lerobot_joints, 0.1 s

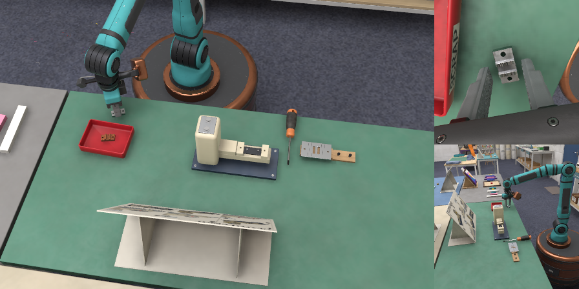R joints 14 -4 111 0 72 -127, 591 -135 28, 0 0 -100, -92 -39 0, 35. Camera 1518 351 1295, -54 -9 -83, -14 99 -2
{"j1.pos": 14.2, "j2.pos": -3.7, "j3.pos": 111.2, "j4.pos": -0.1, "j5.pos": 72.1, "j6.pos": -127.4, "grip.pos": 32}

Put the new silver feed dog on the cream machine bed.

{"j1.pos": 14.3, "j2.pos": -3.3, "j3.pos": 112.0, "j4.pos": -0.1, "j5.pos": 71.0, "j6.pos": -127.7, "grip.pos": 29}
